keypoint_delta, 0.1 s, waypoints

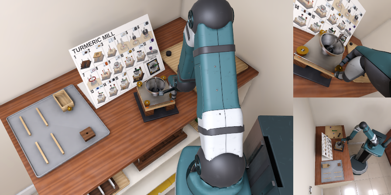R 103 919 743, 0 100 0, -11 0 99, 11, tips 16 28 124, 16 64 125, 7 44 67. Base. Camera 1029, -1 78 62, 100 1 0

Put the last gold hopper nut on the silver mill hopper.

R498501499501501511503501491t501505499i500495499m500500500 B500500500
